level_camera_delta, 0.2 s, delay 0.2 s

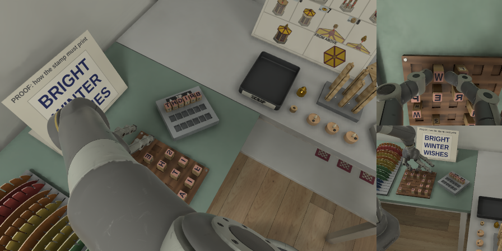R -164 714 256, 4 100 6, 52 -7 85, 19, tips 0 -23 176, 30 125 157, 0 19 177, -30 125 157. Camera 749, 4 87 49, 100 -5 0

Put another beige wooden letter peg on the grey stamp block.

R500501500500500500481t500519493i500493506m500474488r500493506
